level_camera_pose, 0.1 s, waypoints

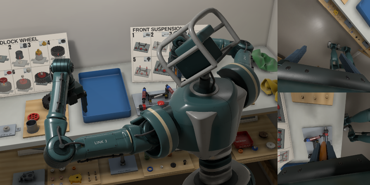R 151 1048 1589, 0 100 0, 34 0 -94, 20. L -283 905 1139, 0 100 0, 79 0 62, 110. Base. Camera 1213, -2 58 81, 100 3 0
R538762647500600500534500406020 L429726535500600500579500562110 B500500500

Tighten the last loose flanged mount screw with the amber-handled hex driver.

R538762647500600500587500450015
